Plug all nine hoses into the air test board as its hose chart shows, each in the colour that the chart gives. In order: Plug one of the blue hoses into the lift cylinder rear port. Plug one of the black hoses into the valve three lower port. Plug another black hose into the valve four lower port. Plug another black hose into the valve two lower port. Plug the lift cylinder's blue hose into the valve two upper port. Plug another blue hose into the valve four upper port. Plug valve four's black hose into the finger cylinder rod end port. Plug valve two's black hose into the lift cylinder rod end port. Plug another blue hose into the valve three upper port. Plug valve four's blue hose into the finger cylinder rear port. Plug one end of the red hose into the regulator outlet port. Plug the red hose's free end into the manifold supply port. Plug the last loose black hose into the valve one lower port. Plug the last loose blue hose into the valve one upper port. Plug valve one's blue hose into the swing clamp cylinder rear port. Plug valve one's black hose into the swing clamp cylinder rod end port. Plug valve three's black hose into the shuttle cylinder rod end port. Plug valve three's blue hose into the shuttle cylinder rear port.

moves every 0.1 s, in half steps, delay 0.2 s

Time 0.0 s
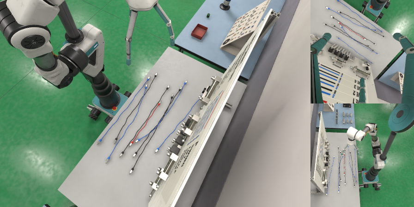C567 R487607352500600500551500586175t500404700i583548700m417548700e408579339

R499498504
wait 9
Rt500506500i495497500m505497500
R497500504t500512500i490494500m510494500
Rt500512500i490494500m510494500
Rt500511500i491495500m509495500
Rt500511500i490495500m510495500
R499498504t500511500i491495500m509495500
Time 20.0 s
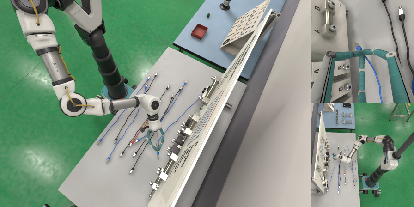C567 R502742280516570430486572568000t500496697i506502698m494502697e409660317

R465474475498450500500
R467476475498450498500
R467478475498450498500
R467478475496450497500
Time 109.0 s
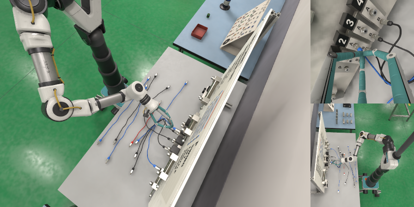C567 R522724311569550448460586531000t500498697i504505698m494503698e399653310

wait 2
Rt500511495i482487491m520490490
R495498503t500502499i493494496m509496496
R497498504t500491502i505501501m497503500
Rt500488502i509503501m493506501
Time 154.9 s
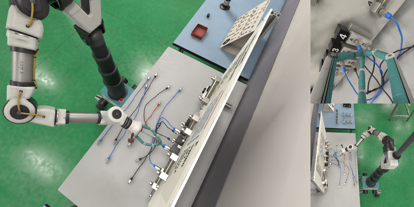C567 R505724287578552465452585521000t500498698i505505701m493503700e366649308

Rt500502499i492494496m509496496
R502496500t500496500i500499498m501500498
Rt500490501i507503499m495504499
R504498503t500489501i509504500m493505500
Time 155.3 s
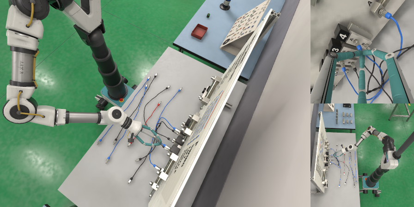C567 R504724287578552465452585521000t500496699i505504700m494503700e366649308

hold
hold
Ri501500500
hold
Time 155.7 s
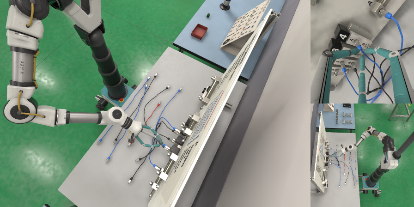C567 R505724287578552465452585521018t500484700i513508700m487508700e367649308

hold
R495490505t500497500i503502500m497502500
R491482509t500494500i505503500m494503500
R482470514502502500500i505503500m495503500
R475462519504506503500
R475458517509512505500
R478458511515520508500
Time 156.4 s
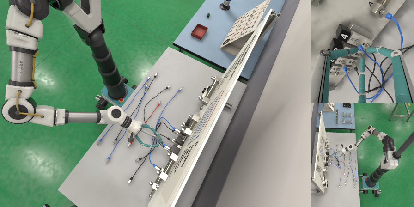C567 R504722288578553465452585521029t500479700i518510700m482510700e365648308

R480462497521526511500
R479468489524532514500
R473470478526534516500
R467472475528536516500
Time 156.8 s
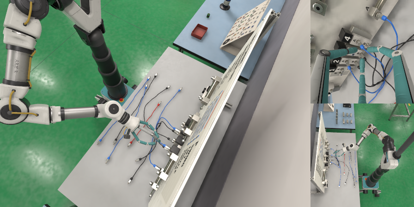C567 R500716289572558462451581532031t500478700i519511700m481511700e364643305

R460474470528536518500
R454476467530536518500
R449482464530536518500
R447486464528536516500
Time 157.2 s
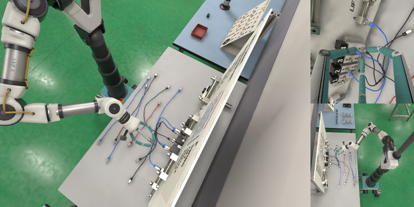C567 R494713284559569459453571553031t500478700i519511700m481511700e365637302

R447494464528536516500
R447502464528536516500
R448514468528536516500
R450526471528536516500
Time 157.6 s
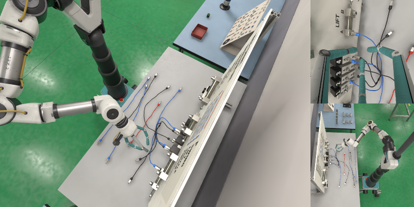C567 R484712278544581461460556572031t500478700i519511700m481511700e364632300

R455546477528536516500
R460566482528534516500
R471586490524530514500
R481596493520526513500
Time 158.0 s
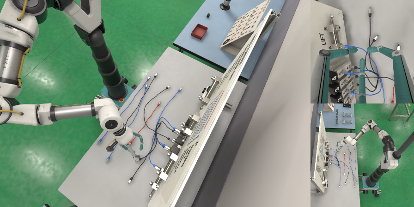C567 R475716273529590468473540587031t500478700i519511700m481511700e365630299

R492596497513518510500
R500586498507512505500
R504564501
R502542500
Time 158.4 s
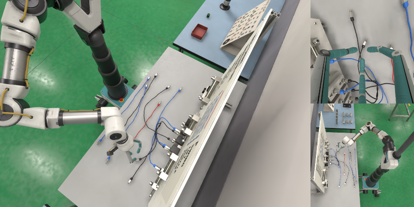C567 R470732272518595476484527595031t500478700i519511700m481511700e370635300

R500520500500500500500
hold
hold
hold
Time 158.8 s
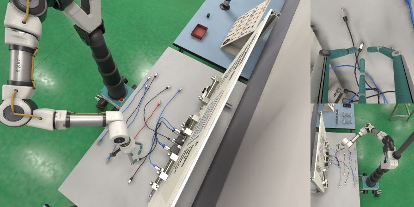C567 R471741271517596477487525596031t500478700i519511700m481511700e374639302

hold
R502504500502496498500
R505512495508490499500
R508524487515482496500
R511532481519478495500
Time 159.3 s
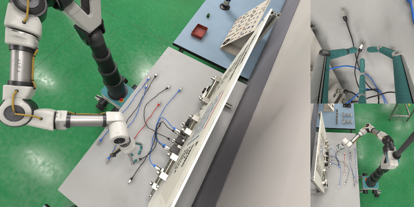C567 R471742271517596478486525596031t500478700i519511700m481511700e374639302

R513536482519478493500
R510538483517480494500
R507536491511486495500e528508502
R503532496
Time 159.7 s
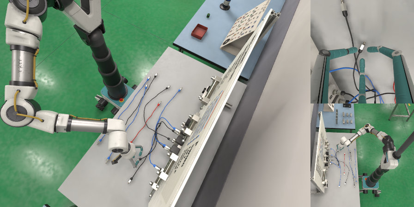C567 R473747269521597489476516596031t500478700i519511700m481511700e376640302

R500526500
R500518502
R499512504500500500500
R499506504t500503500i497499500m502499500
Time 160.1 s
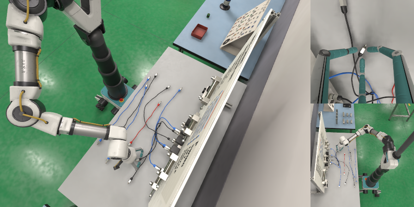C567 R474753268524597495470512595031t500478700i519511700m481511700e380641302

R500504502t500505499i494497498m506497498
R499504504t500509497i488493496m512493496
Rt500511496i486492495m514492495
Rt500513496i487492495m514491495
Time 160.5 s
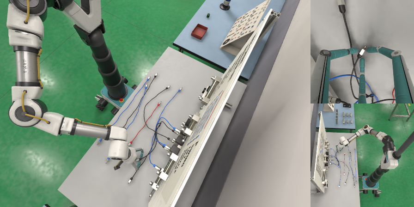C567 R474755268524597495470512595025t500481699i516510699m483510699e381642302

Ri493492497m507492497
Rt500514496i496491498m503492498
Rm503491499
Ri497490498m502491498
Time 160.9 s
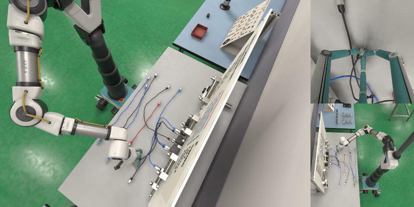C567 R474756268524597495470512595009t500485698i506507696m495507696e381642303

hold
Rt500512496i498489497m502490497
R498496502500498500500
R495492503498494502500t500513496i498489498m501490498
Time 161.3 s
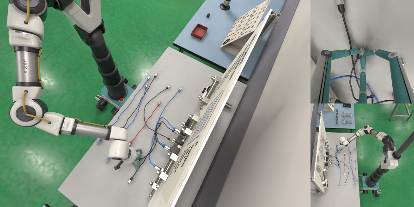C567 R474756268524597495470512595009t500484698i506506697m494506696e381642303

R491488505494486501500
R485482506490474503500i499490499m500490499
R481480507485466504500
R481482507483460506500i492494496m508494496
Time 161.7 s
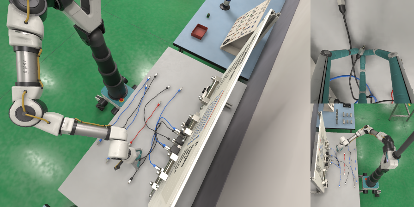C567 R474755268523597495467513594009t500483699i506505697m494505696e380642302

R485488508483458506500
R485494506483456506500
R487496508483456506500
R487498508483456506500
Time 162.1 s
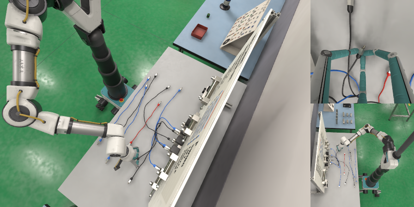C567 R471753268522597491448519583008t500484699i505506697m495506696e377640301

R487498508481456505500t500512496i493491496m507492496
R487498508481456505500
R487498506481456505500
R487498508483456506500
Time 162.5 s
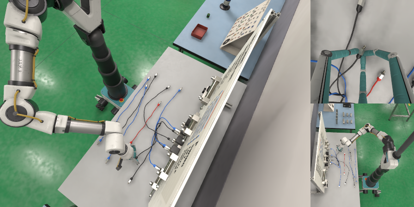C567 R469753269522597487429525566008t500484699i505506696m495506696e375638301

R487498508483456506500
R485498506483456506500
R485498508483456504500
R487498508483456504500
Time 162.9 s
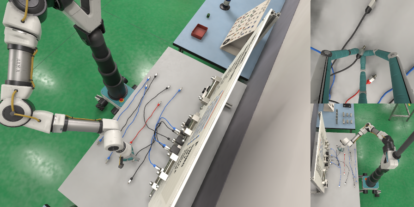C567 R467753269522596483414528543008t500484699i505506696m495506696e373637301

R487502508483456506500t500513496i494491497m507492497
R491506507481456505500
R493510503481458505500
R495512503485464504500
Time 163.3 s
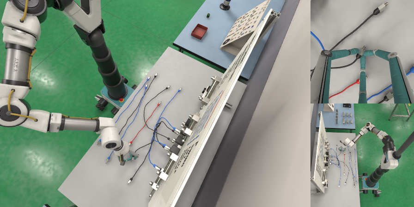C567 R464753270524595480406528518008t500484699i505506696m495505696e370636301

R497510504490472503500i495490496m507491496
R499508504494482501500
R499504504496492501500t500510497i496492497m505493497
R500498502t500504499i499498499m502498499
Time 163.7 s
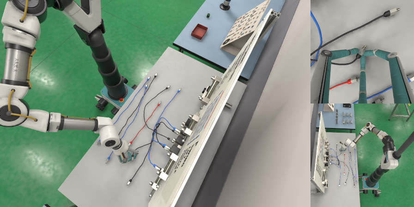C567 R464755270527594477404526495008t500484699i505506697m495505696e369636301

R500494502t500499500i501501500m500501500
R500492502i501501500m499501500
R500490502t500499499i502501500m498501500
Rt500498499i503501500m497501500
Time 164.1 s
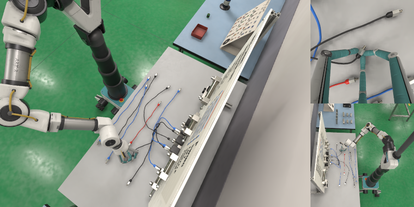C567 R464756270527593476404525491010t500482699i505506696m494506697e369637301

Rt500494500i509503501m492504501
Rt500489501i517506502m487506502
Rt500490501i519506503m488506502
Rt500495501i511504502m492503502
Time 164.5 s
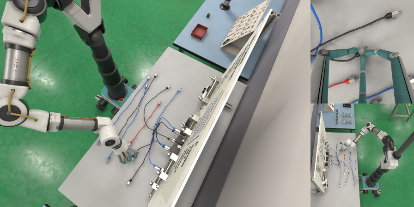C567 R464755270527593476404525491019t500478699i509509697m490508697e369636301

Rt500501500i502501501m492503502
Rt500504500i498499500m492503502
R499496504t500504500i497498500m500499502
R499490504t500508500i493496500
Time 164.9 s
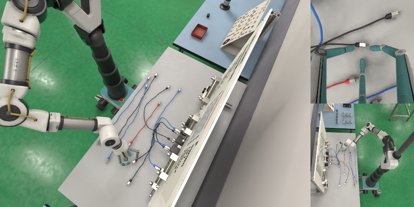C567 R464755270527593476404525491040t500470700i525514699m482511698e369636301

R499478504t500511500i490495500m502499501
R499462504498504498500t500505500i496498500m504498500
R501454506497510495500t500504500i496498500
R501458510495522493500t500504499i496497499m505497499
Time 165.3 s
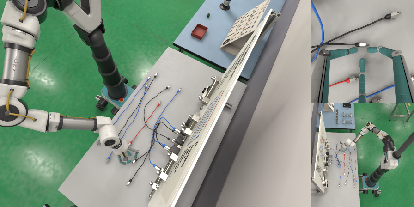C567 R464753270527593476404525491026t500481700i517510699m483510700e369635301

R501468510493532491500t500501500i499499500m500499500
R504478513492540489500t500501500i499500500m500500501
R506482513492544487500m499500501
R506486515490544486500
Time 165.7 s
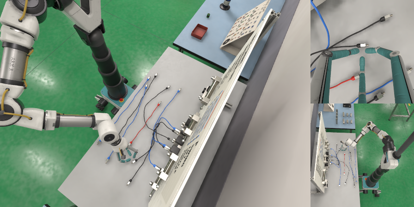C567 R464747270527591470404529502019t500484699i514508699m486508699e366634301

R506484513490546486500
R504486513490546486500
R504486513490546486500
R506486515490546486500
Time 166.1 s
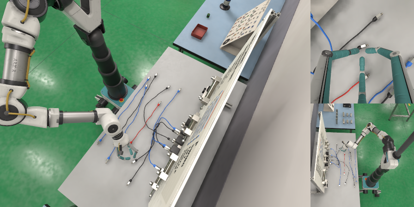C567 R465744271524588459410537525020t500484699i514509699m486508700e366638302

R506486513488546486500e525530510
R508488513488546486500
R508490511490546486500
R510492514490546486500
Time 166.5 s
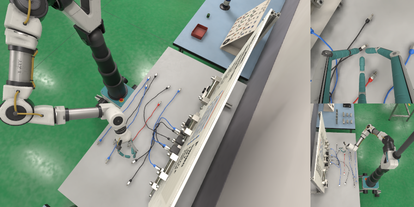C567 R465742272519583448423545544020t500484699i514509699m486508700e369643304

R512492512490548486500
R514494512490548486500
R517496510490548488500
R519498511490546488500
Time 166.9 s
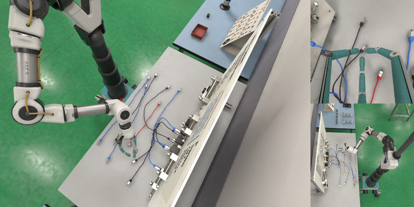C567 R467741273510579440440553560020t500484699i514509699m486508700e374649307

R519498511490546486500
R518498513490546486500
R517498510490546486500
R517498510490546488500
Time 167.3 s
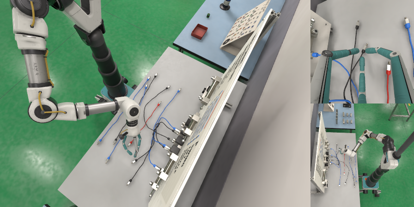C567 R469741274499575434462560570020t500484699i514509699m486508700e383656311

R517496510488546488500
R519496511488546486500
R519496509490546486500
R519496509490546486500
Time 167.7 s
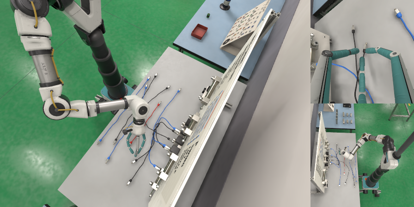C567 R471741275487572432486567573020t500484699i514509699m486508700e393662316

R519500507490546486500
R520504505490546486500
R520512501490546486500
R523522497490544486500
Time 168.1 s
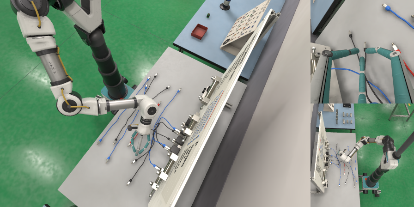C567 R473741276474570433510571570020t500484699i514509699m486508700e403666322

R521528495492540489500
R517524494493532491500
R510518497495522493500
hold
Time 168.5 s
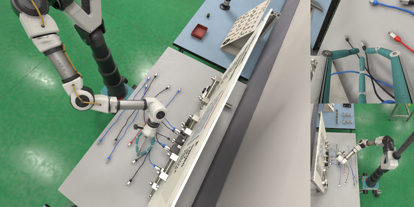C567 R476744275463569437532573561020t500484699i514509699m486508700e415669329

R502502500
hold
hold
hold
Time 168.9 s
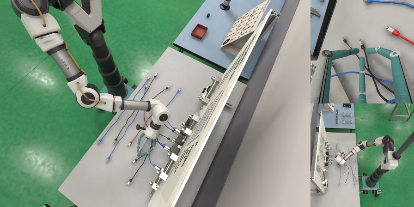C567 R477746275460568439538573557020t500484699i514509699m486508700e420669332

R497510492
R495522479
R492534473
R492538473
R491534478498498500500
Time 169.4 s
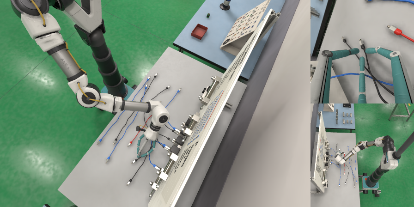C567 R477749273460568439538573557020t500484699i514509699m486508700e421669333

R492526487
R495516495
R496508499500500500500t500502500i498498500m503498499
Rt500505500i497498500m505497499
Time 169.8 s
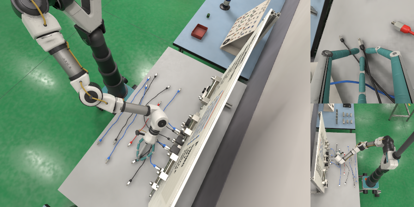C567 R476755269460568438537573557019t500484699i514509699m486508700e423669334

R500504502i496498500m505498500
Rt500504500i496499500m504499500
R500502502i498500500
Rt500508497i491496497m509496496
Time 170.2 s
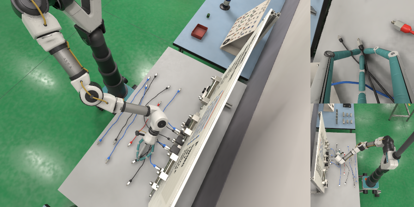C567 R475756269460568439537573557009t500489699i510505699m491504699e423669335

Rt500514495i483492493m517491493
Rt500514494i481491492m519490492
Rt500512495i484492493m516492493
Rt500515494i480490491m520489491
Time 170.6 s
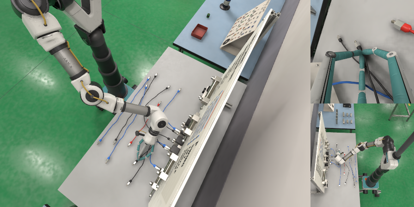C567 R475756269460568439537573557000t500494698i506502698m494502698e424669335

Rt500516494m521489490
Ri479489490
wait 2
R498492502
R496486501500498500500
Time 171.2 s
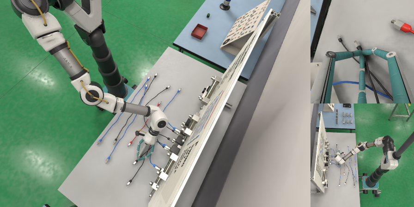C567 R475756269460568439537573557000t500495698i506502698m495502698e424669335

R490468499500492500500
R484450498500486500500
R475430494500476500500e410486437
R467418493500468500500e391478428
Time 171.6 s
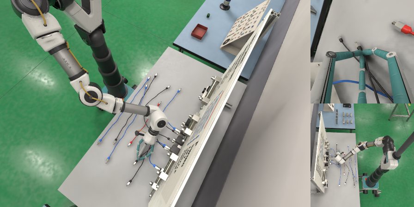C567 R475755269461568438536573558000t500495698i506503698m495503698e421669334

R463410493500462500500e384468425
R465404493500460500500
R468400495498458500500
R474400498498456500500m521488490
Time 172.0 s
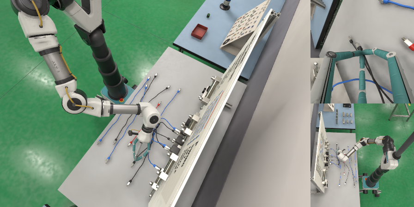C567 R471743267472568433527573563000t500495698i506503698m495503698e405667323

R480402499500456502500
R482406497500456502500
R486416498500454500500
R490424499500454500500
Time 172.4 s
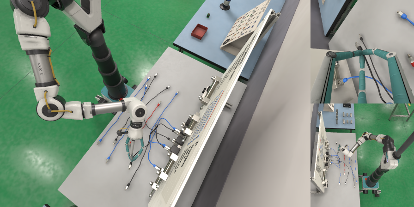C567 R468727266490568428511573567000t500495697i506503698m495503698e387659313

R492432499500454500500
R494436497500454500500
R494440497500456500500
R494444497500458500500
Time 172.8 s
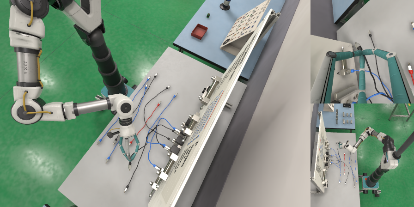C567 R467714265508568427493573568000t500495697i506503698m495503698e373649307

R496454499500466500500
R498464502500474500500
hold
hold
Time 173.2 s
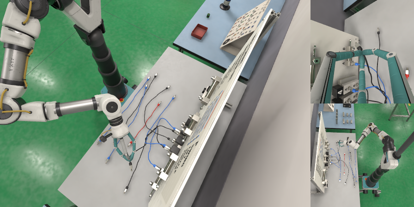C567 R468706264525568431477573564000t500495697i506503698m495503698e361638304

hold
hold
R502492500498494498500
R504486501498488498500
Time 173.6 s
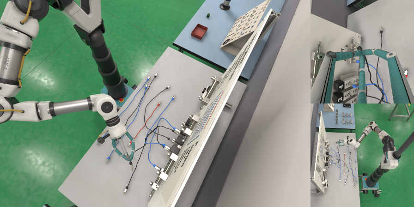C567 R468703264529568433473573563000t500495697i506503698m495503698e358636303

R508478499496478497500
R514472498495470495500
R519464497493462493500
R521462495493456493500
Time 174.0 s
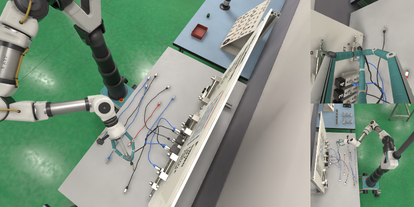C567 R469701264535567435469574560000t500495697i506503698m495503698e356634303

R521458495493454493500
R523458495493452493500
R527460494493454493500
R530464490493456493500
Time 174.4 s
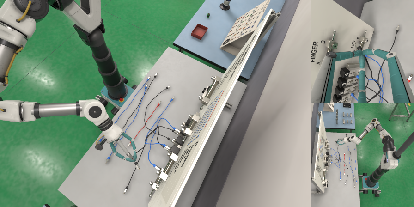C567 R474695263552563443459577548000t500495697i506503698m495503698e350627303

R535472485493460493500
R537478483493464495500
R533484484495472495500
R526488490496480497500
